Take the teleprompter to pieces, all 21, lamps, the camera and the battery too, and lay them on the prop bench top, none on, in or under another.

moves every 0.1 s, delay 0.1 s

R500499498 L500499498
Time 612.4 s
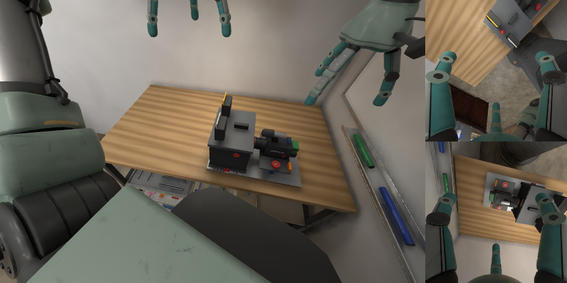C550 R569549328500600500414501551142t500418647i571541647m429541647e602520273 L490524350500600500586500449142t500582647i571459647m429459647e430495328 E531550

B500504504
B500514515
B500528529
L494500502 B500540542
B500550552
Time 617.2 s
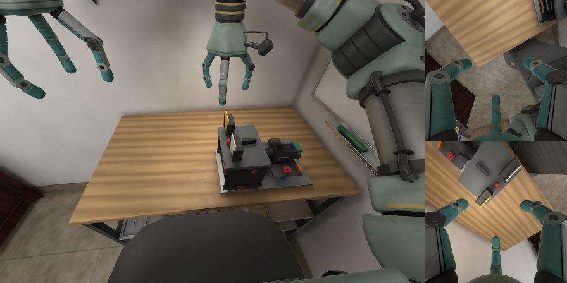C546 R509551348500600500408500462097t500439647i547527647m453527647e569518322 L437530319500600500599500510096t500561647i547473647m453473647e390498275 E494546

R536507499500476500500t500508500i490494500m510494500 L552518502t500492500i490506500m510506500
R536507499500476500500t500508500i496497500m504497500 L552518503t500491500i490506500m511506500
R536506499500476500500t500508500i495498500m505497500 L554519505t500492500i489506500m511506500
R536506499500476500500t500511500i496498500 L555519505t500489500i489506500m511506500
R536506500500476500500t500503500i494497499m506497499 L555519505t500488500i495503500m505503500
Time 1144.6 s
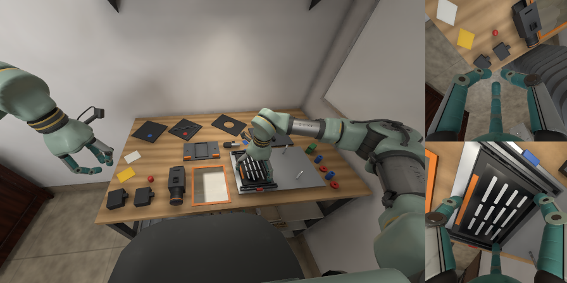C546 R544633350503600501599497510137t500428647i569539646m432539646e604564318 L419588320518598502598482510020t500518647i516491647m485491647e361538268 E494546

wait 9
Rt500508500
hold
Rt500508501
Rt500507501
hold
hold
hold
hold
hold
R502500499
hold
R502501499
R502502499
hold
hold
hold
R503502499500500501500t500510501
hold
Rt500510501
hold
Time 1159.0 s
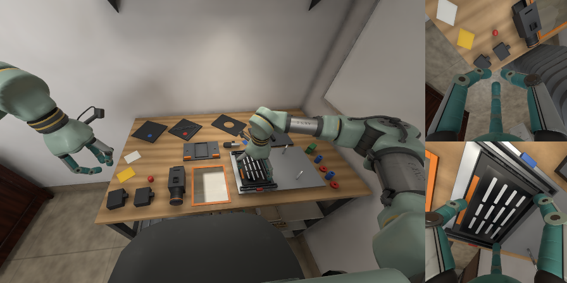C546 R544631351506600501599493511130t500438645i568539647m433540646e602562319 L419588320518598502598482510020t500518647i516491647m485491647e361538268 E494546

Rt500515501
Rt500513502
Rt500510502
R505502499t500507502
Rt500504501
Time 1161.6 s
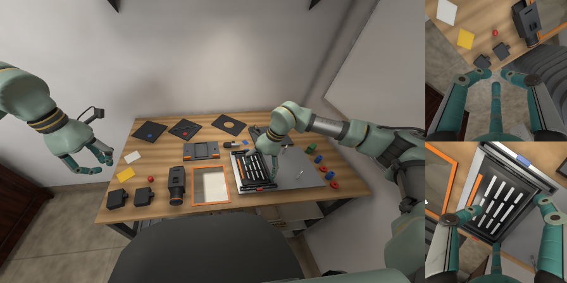C546 R546627351481598498598519510112t500465650i568539647m433540646e613564310 L419588320518598502598482510020t500518647i516491647m485491647e361538268 E494546

Rt500516499
Rt500516498
Rt500513497
hold
hold
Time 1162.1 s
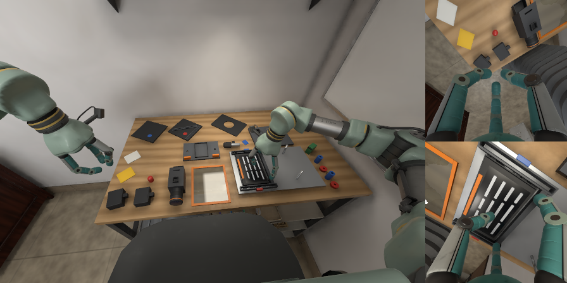C546 R546627351481598498598519510095t500490647i568539647m433540646e613564310 L419588320518598502598482510020t500518647i516491647m485491647e361538268 E494546

R501499499500500501500 L505499500500500499500t500504500i503498500m496498500
L510500502500500498500t500508500i507496500m493496500
L521500506501500496500
R501499500500500501500 L531501510501500493500
R501500500 L543501513501500491500
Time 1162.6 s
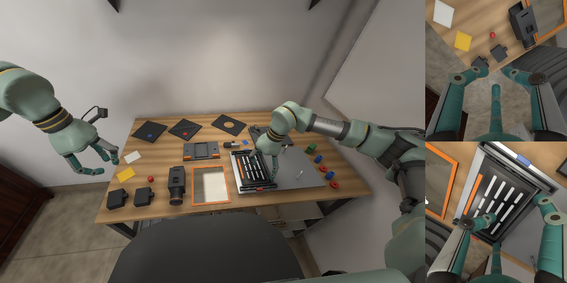C546 R546627351480598497598520510094t500492646i568539647m433540646e613564310 L422588321520598503597480510034t500525647i522488647m479488647e362538269 E494546

R501500500500500502500 L551501516501500489500
R502499500500500502500 L557503516501500487500
R502499499500500503500 L560504517502500487500
R502498499500500503500 L561505517502500487500
R501498498500500503500 L560506517502500488500
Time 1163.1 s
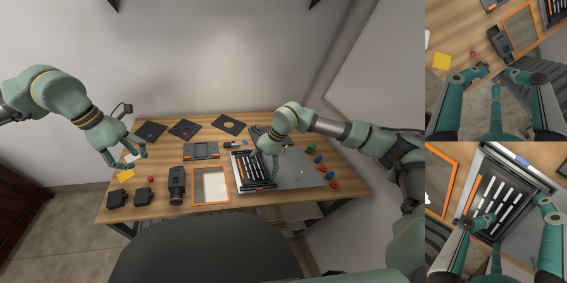C546 R547628351478597497597522510094t500492646i568539647m433540646e614565309 L443589328534594504593466510036t500526647i523487647m478487647e367542281 E494546

R501498499500500503500 L559510517501500488500
R502498499500500504500 L558515516501500489500
R503498499500500504500 L558520515501500490500
R503498499500500505500 L559522514501500491500
R502498499500500505500 L560523513501500492500
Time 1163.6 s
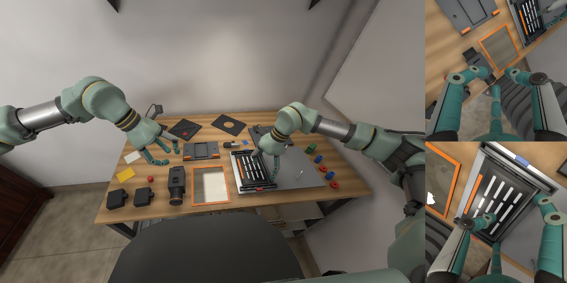C546 R547627351473596497596527510094t500492646i568539647m433540646e616566307 L466595335547588505588452509036t500526647i523487647m478487647e377549294 E494546

R502499500500500504500 L560523513502500492500
R502499500499500504500 L559523513502499492500
R502498500499500504500 L557524513502499492500e539525525
R502498499500500504500 L557526514501500492500
R502498499500500504500 L557528514501500492500
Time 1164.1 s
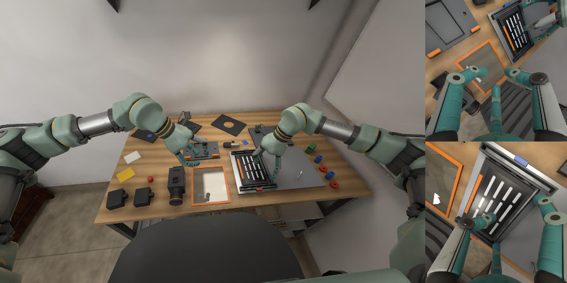C546 R548627351467594496594533509094t500492646i568539647m433540646e617566305 L489604340556583506582444509036t500526647i523487647m478487647e391560306 E494546

R501499499500500503500 L557529514501500493500
R501499499500500503500 L556531513501500494500
L553532510501500495500
R500498498500500502500 L549532506501500496500
L542531504
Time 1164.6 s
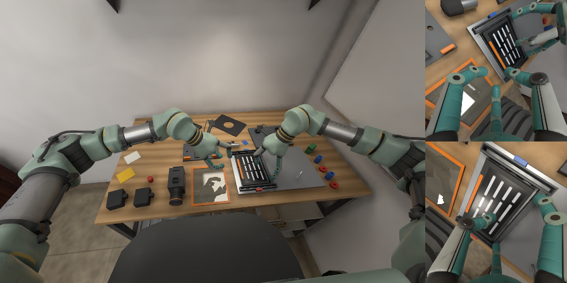C546 R548633347464593497593537508094t500492646i568539647m433540646e618572298 L511621343563578505577437507036t500526647i523487647m478487647e408576311 E494546

R499498498 L535528503
R499499499500500501500 L526522503501499499500
R499499499 L518515502
R499499499500500501500 L510508500
L505503499
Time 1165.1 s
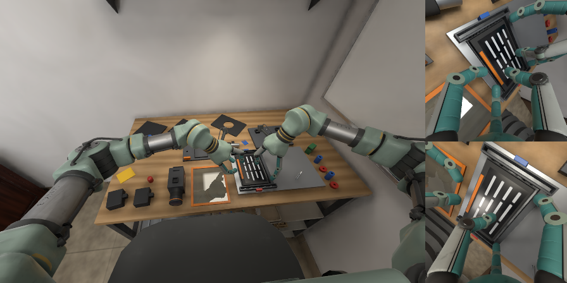C546 R548633347462592497592538508094t500492646i568539647m433540646e618572298 L523631344564576506576436507036t500526647i523487647m478487647e420584313 E494546

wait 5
L499498499
R499498499 L498498499
hold
hold
hold
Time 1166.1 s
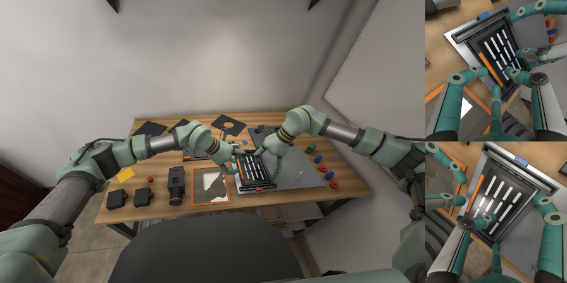C546 R548633347462592497592538508094t500492646i568539647m433540646e618573298 L524632344564576506576435507036t500526647i523487647m478487647e422585313 E494546

hold
R498499499
hold
R499500499
R499501499
R499502499
R499502499
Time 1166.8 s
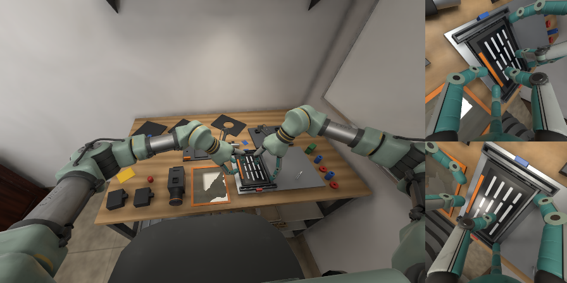C546 R548633347462592497592538508094t500492646i568539647m433540646e618573298 L524632344564576506576435507036t500526647i523487647m478487647e422584313 E494546

R499502499
R499504499
R499505499
R499505498
R499507498
R499508498
R499509498
R499510497
R499511497
R499512497
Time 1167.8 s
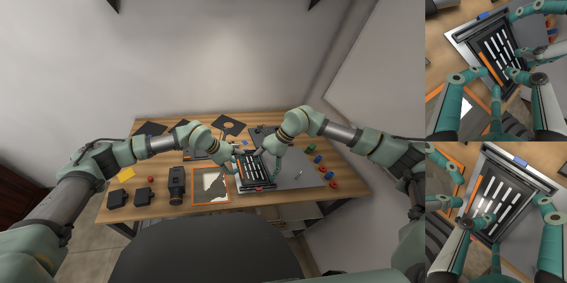C546 R548634348463593497593537508094t500492646i567538647m432538646e618573299 L524632345564576507576435507036t500526647i523487647m478487647e422585313 E494546

R499513497
R499499499500500501500
hold
hold
hold
hold
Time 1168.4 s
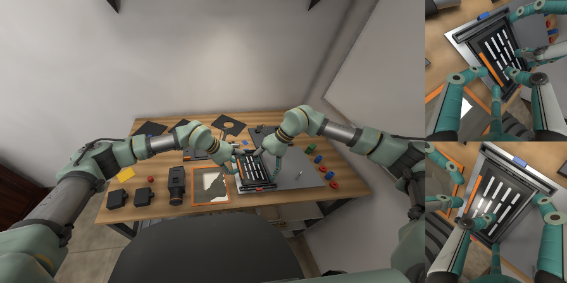C546 R548633348464593497593536508094t500492646i567538647m431539646e618573299 L524632345564576506576435507036t500526647i523487647m478487647e422585313 E494546

hold
R499500497499499502500 L500500499
R499501497 L501501499
R499502497 L503503499
R499503498 L504505499
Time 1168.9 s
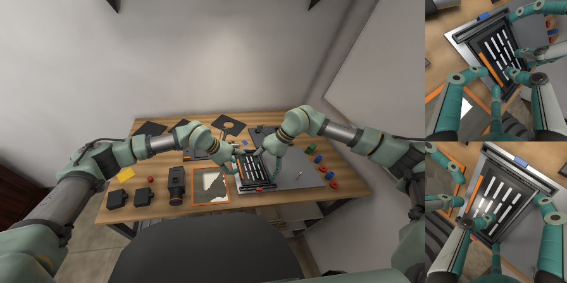C546 R548633347462593497592538509094t500492646i568539647m432539646e618573298 L524632344564576507576435507036t500526647i523487647m478487647e422585313 E494546

R499504498i498499501 L504506499
R499505498m500501500 L504507500
R499506498 L503506500
R499507498 L503504500
hold
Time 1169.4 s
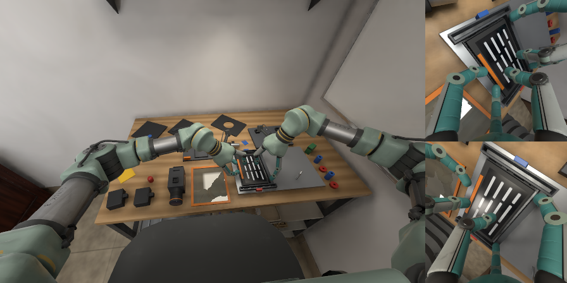C546 R548633348462593497592538509094t500492646i568539647m432539646e618573298 L526635345564576506576435507036t500526647i523487647m478487647e424586313 E494546

hold
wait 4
L500500500
hold
hold
hold
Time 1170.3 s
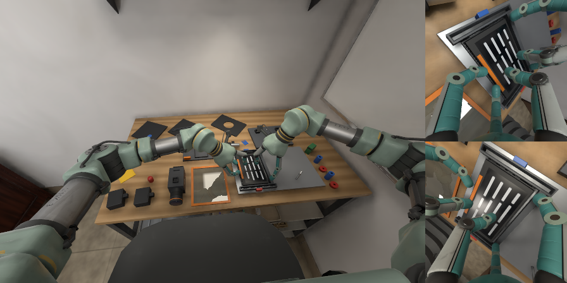C546 R549633348463593497592537509094t500492646i568538647m432538646e618573299 L527635345564576507576435507036t500526647i523487647m478487647e425587313 E494546

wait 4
L499500499
L499501499
hold
L499501500
L500501500
L500502500
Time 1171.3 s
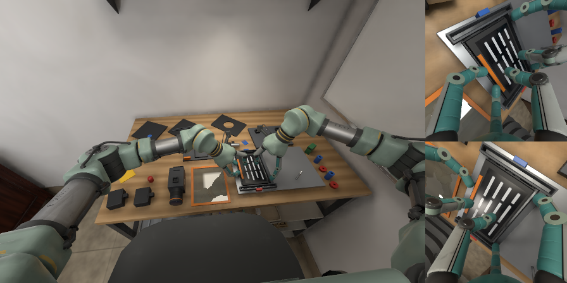C546 R548633348463593497592537509094t500492646i568538647m432538646e618573299 L527636345564576507576435507036t500526647i523487647m478487647e425587313 E494546

hold
L500502499
hold
L500502498
R500499499500500500500 L500499499i500499500
hold
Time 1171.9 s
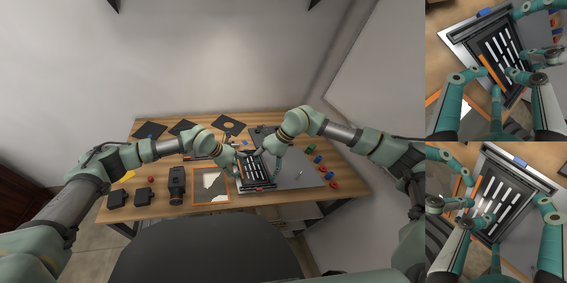C546 R549633348463593497592537509094t500492646i568538647m432538646e618573299 L527637345564576507576435507035t500526647i523488647m478488646e425588313 E494546

hold
R499499499 Lm499499501
Ri500501500
Rm501500500 Li500499500
L500499498
Lm499499500
L499499498
L498500498
L498501498i500501500m498499501
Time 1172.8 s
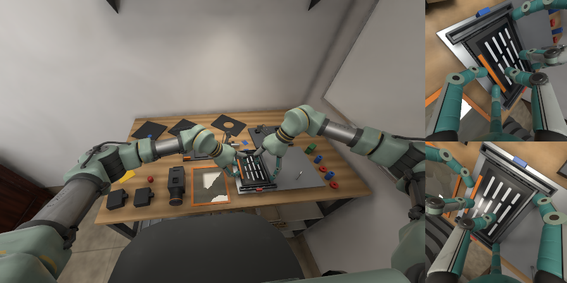C546 R548633348463593497593537509094t500492646i568538647m432539646e618573298 L527637344564576506576435507035t500526647i522486646m478487646e425587312 E494546

hold
L499501499
L499501499m501500500
L499502500
hold
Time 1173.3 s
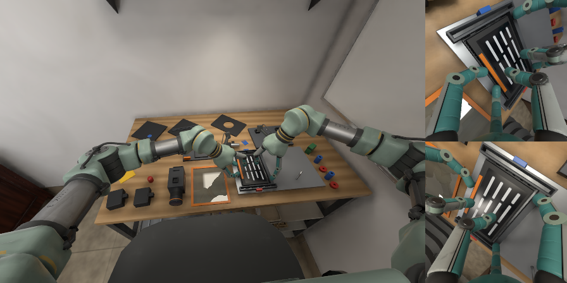C546 R548633348463593497593537509094t500492646i568538647m432539646e618573298 L526637344564576506576435507036t500526647i522487646m477487647e424588312 E494546

L499502500
L500503500
hold
L500499499i500499500
L500498499
Lm500497501
hold
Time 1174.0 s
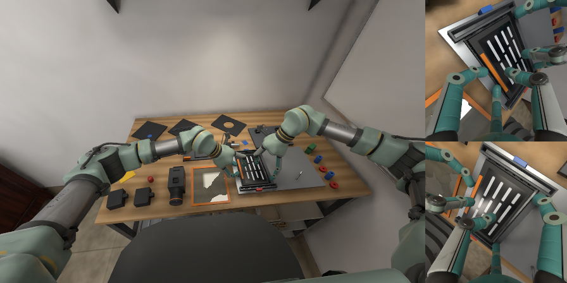C546 R549633348463593497593537509094t500492646i568538647m432539646e618573299 L526638345564576506576435507035t500526647i522487646m478488646e424588312 E494546

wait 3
R500501499
R499503499
R499505500
R499506500 Lm500498500
R500507500
hold
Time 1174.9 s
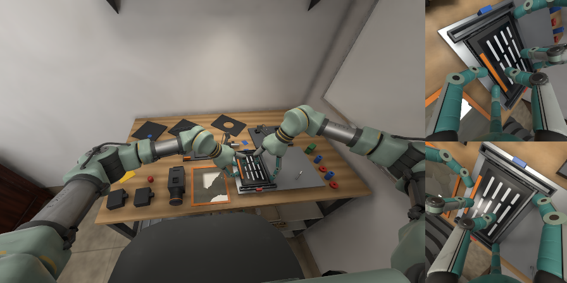C546 R548634348464593498593536509094t500492646i567538648m431539646e618573299 L526638345564576506576435507036t500526647i522487646m478486647e424588312 E494546

Ri501502500m502501501
R499507499m503501501 Lm499500501
Ri502503499
L500499500
Lm499501500
hold
L501499500m499501500
hold
L502498500m499501500
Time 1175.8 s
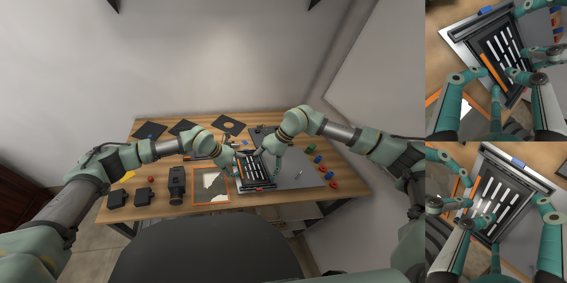C546 R549631347465593498593535509094t500492646i567537648m430538646e618571298 L527635344564576507576435507036t500526647i522487646m478486647e425586311 E494546

hold
L503498500
L503498500m499501500
hold
L503498500
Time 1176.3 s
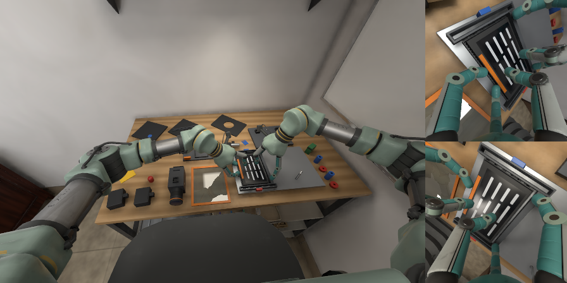C546 R549631347465594498593535509094t500492646i567537648m430538646e618571298 L527635344564576507576436507036t500526647i522486646m477486647e426585311 E494546

hold
L504499499i501501500
Lm500503500
L503499499i502502501
Lm500504500
Li502503501
Lm500505500
hold
Li502504500m500505500
Lm500506500
L504499500
L505499500
L506499500i502504500
L507499500
Lm500506499
L508499500m500507499
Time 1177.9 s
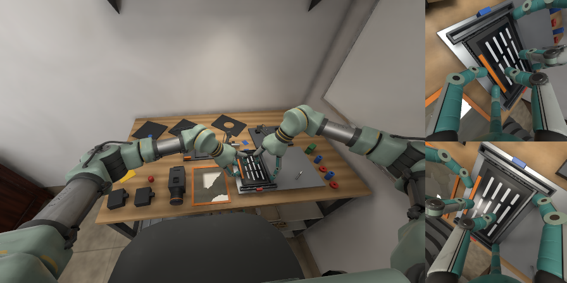C546 R549631347465594498593535509094t500492646i567538647m430539646e619571298 L528635344564577506577436508037t500526647i522486647m477486647e427585312 E494546

L508500500
L509500500i502505500
Lm501508499
hold
Li503506500m501509499
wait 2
Li503507500m502510499
L509501500501500497500
L509501500501500496500
L508501500501500495500m502511499
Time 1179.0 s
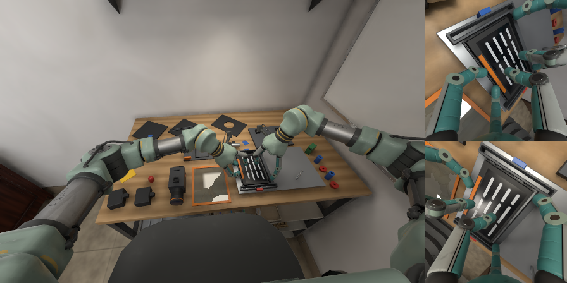C546 R549632347465594498593535509095t500492646i567538647m430539645e619571298 L528635344564577506577436508037t500526647i522486646m477485647e428585312 E494546

L508501500501500494500
L508501500501500493500i503507500
L508500500502500492500m502511499
L508500500502500491500i504507500
L508500500502500491500
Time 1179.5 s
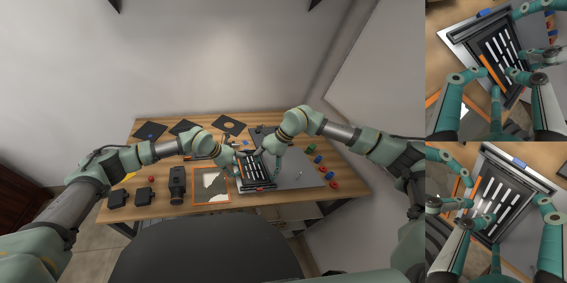C546 R550632347465594498593535509095t500492646i567539647m430540645e619571298 L528635344568573507572432508036t500526647i522487646m477486647e426588310 E494546

L508499500502500491500m502511499
L508498500502500492500
L508498500502500493500
L509498500501500494500
hold
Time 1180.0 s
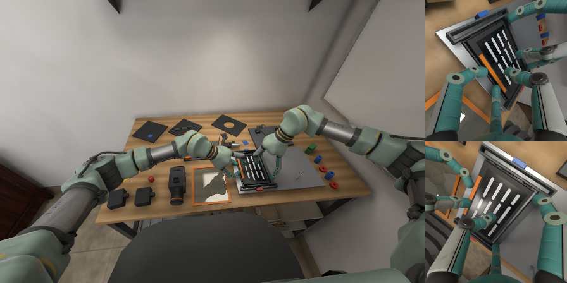C546 R550631347465594498593535509095t500492646i567539647m430540645e619571298 L527635344574567507567426507036t500526647i523487646m477487647e423592308 E494546

Lm502511499
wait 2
L510498500
L510498500501500497500
hold
Li503506501m501511498
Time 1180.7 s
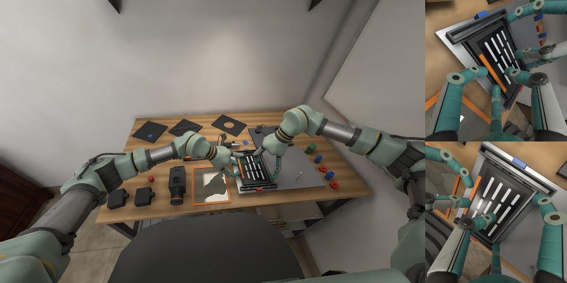C546 R550632347465594498593535509095t500492646i567539647m430540645e619571298 L527635344575565507565424507036t500526647i523487646m478487647e422593307 E494546

L510498500502500497500
L510498499502500496500
L511498499
hold
L511498500501500497500
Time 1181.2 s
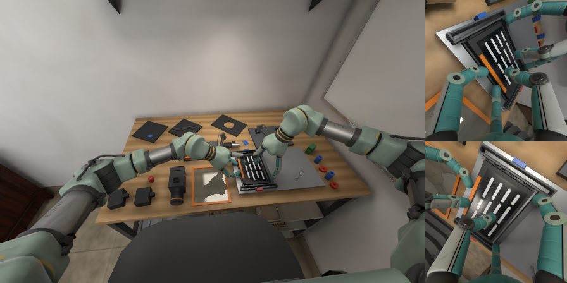C546 R550632347465594498593535509095t500492646i567539647m430540645e619571298 L527635344577564508563423506036t500526647i522488647m477487647e421594306 E494546

L511497500i503505501
hold
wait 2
L511497500
Li504504500
L511496499m502510498
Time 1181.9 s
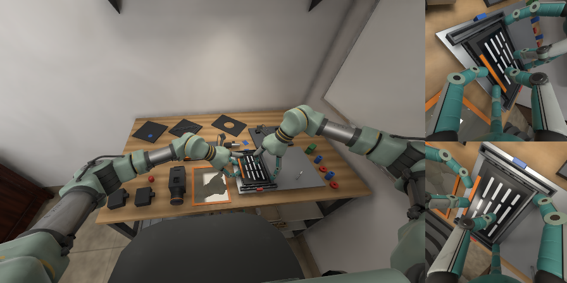C546 R550632347465594498593535509095t500492646i567539647m430540645e619571298 L527634344577563508563422506036t500526647i522488647m477487647e421594306 E494546

L510496499
L510495499
L510496500500500498500m502510499
L510496500
L510496500i503503501
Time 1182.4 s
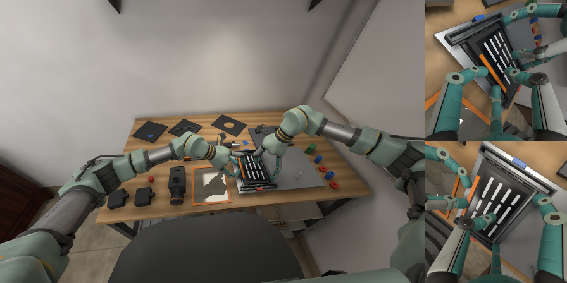C546 R550632347465594498593535509095t500492646i567539647m430540645e619571298 L527633344578563508562422506036t500526647i523488646m478488646e421594306 E494546

L510496500
L510496500
Li503502502
L509497500m502509499
hold
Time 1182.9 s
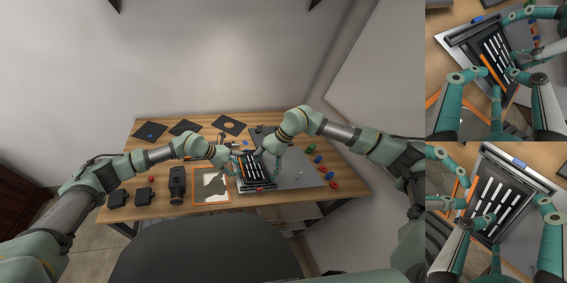C546 R549632347465594498593535509095t500492646i567539647m430540645e619571298 L528632344578562507562422506035t500526647i523488646m477488646e421593306 E494546

Lm502509499
hold
L509499499i503501502
Lm502508499
Li504500501
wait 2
L509499500m502508499
L509498500m502508499
L509497500i503500501
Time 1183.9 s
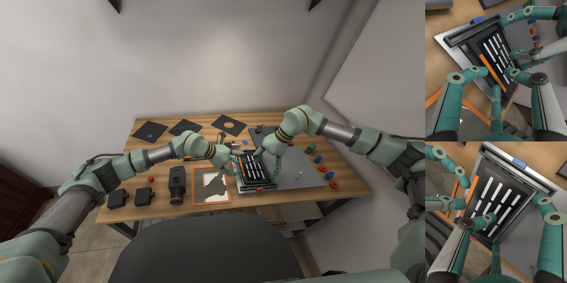C546 R549632347465594498593535509095t500492646i567539647m430540645e619571298 L528632344578562507562422506036t500526647i523488647m478487647e421593306 E494546

hold
L509497500
L508497500
L508495499
L508494499
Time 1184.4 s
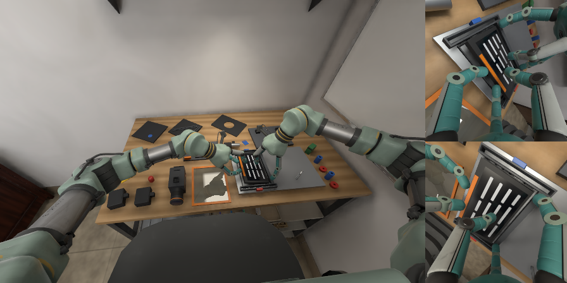C546 R549632347465594498593535509095t500492646i568538647m430540645e619571298 L528631344578562507562422506036t500526647i523488646m478487647e421593307 E494546

L507495499i503499502
L507496499m502507499
L507497499m501507499
Li502499501
L506498499m500506499
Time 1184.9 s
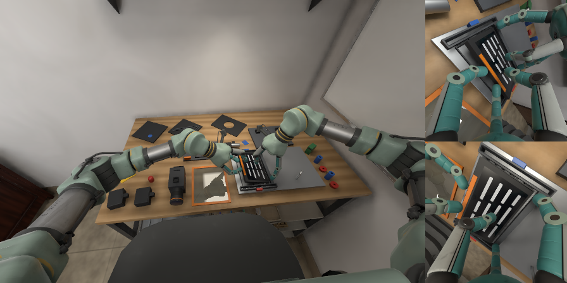C546 R549632347465594498593535509095t500492646i567538647m430539645e619571298 L528629344578562508562422506035t500526647i523487647m479489646e420592307 E494546

hold
L505499499m499498500
Lm499494501
Li501505500m499494501
Li501506500
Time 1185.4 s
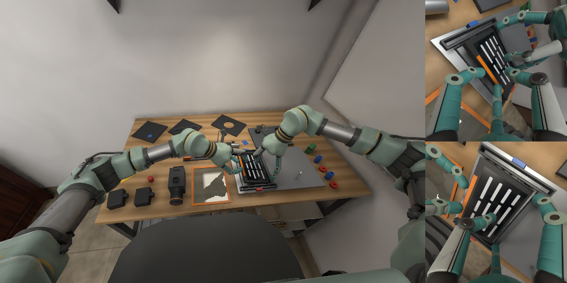C546 R549631347465594498593535509094t500492646i567538647m430539646e618571298 L528629344578562508562421507037t500526647i523482647m478490646e420592307 E494546

L504499499i501507500
Li501508500m499498501
R500506498 Li500509499
R497502497 Li500510499m499497501
R494498496 Li500511499
R490496495499500503500 Li500511499
R488496494 Lm498497501
R491498495i498499501m501499500 Li501510499
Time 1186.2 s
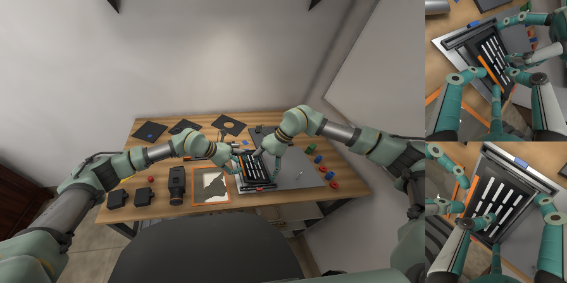C546 R548633348464593497593536508095t500492646i569540647m432540646e618573299 L528631345578562508562422507036t500526647i522485647m478488646e420594308 E494546

R495500497i499500500m501500500
R498501498 Li499497500m500501500
R499498499 Li499494501
Ri501500500 Li499494501
hold
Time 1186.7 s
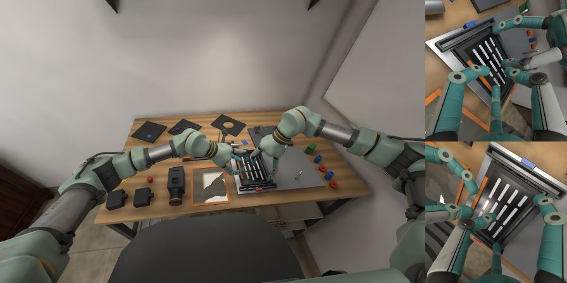C546 R545634346462593497592538508093t500492646i568540647m434539646e617574299 L528631344578562507561421506035t500526647i522491646m477486647e420594308 E494546

Li500498500
R500498499
hold
L499499499500500501500
L498500498500500503500
L496502498499500506500
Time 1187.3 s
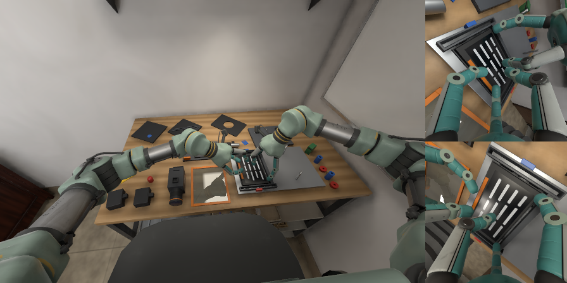C546 R545633346462593497592538508094t500492646i569540647m434540646e617573299 L528631345578562507561421506036t500526647i522487647m477487647e420594308 E494546

L495503498499500508500
L495505498499500511500
L495507498499500513500
R499498499500500501500 L496507498499500513500
R499498500 L497507498499500511500
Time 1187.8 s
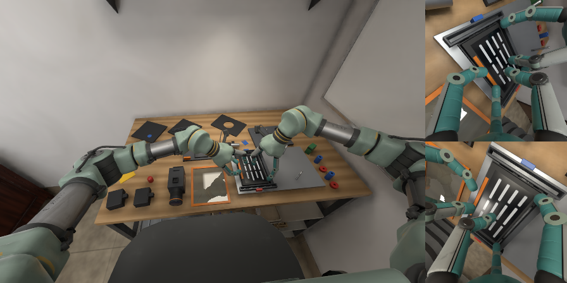C546 R545633346462593497592538508094t500492646i569540647m434540646e617573299 L527633344570571507571430507036t500526647i522487647m477487647e421590310 E494546

L498505499499500508500
R498499500 L499504498500500506500
L499501499
hold
hold
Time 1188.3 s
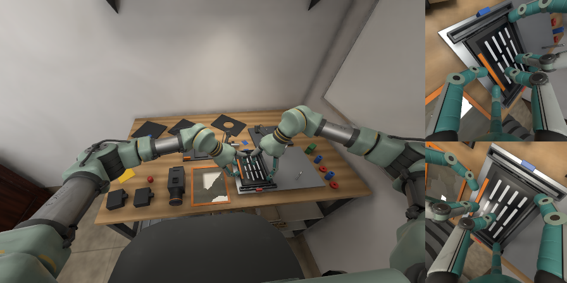C546 R545633347461592497592539508094t500492646i569540647m434540646e617573299 L526636344563578506577437507036t500526647i522487647m477487647e424586313 E494546

hold
hold
hold
hold
L499499498
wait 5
R500499499
hold
R500500499
hold
R499500499
R499500498
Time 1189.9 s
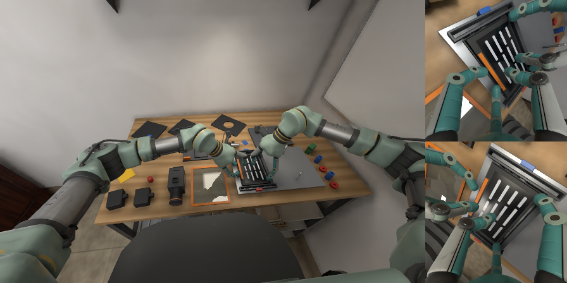C546 R545633347461592497592539508094t500492646i569540647m434540646e617574299 L526636344562578506578437507036t500526647i522487647m477487647e425586313 E494546

R499501498
R499501498
hold
R499500499
R499501499
